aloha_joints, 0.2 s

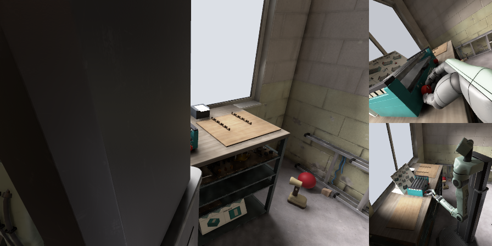R joints 83 -16 112 -19 -20 93, 158 -518 33, 58 -73 -35, -76 -64 7, 20, tips 20 35 148, 31 76 150, 8 72 150, -14 52 67. Torso joints 535. Base. Camera -248 176 633, 30 -85 -44, -94 -33 -1
[1.448, -0.276, 1.951, -0.325, -0.358, 1.627, 0.18, 0.020, 0.035, 0.148, 0.031, 0.076, 0.150, 0.008, 0.072, 0.150, -0.014, 0.052, 0.067, 0.535, 0.000, 0.000, 0.000]

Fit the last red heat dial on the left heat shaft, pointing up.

[1.442, -0.274, 1.949, -0.340, -0.360, 1.643, 0.05, 0.022, 0.048, 0.145, 0.030, 0.067, 0.148, 0.008, 0.067, 0.148, -0.014, 0.051, 0.068, 0.535, 0.000, 0.000, 0.000]
